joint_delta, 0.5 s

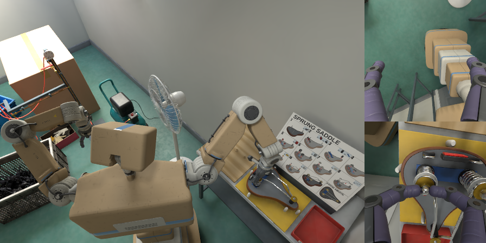R joints 150 33 92 127 32 16 154, 64 -576 125, 0 0 -100, 61 -79 0, 10, tips 0 -14 129, 0 13 130. L joints 134 34 -105 116 -84 36 -100, 331 238 264, 0 0 -100, 0 -100 0, 126, tips 0 75 146, 0 -74 147. Torso joints 496. Base. Camera -374 -193 1203, 63 -3 -77, -13 -99 -7

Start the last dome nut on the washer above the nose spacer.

R478412533541514522417513t500494500i500507500 B500500500
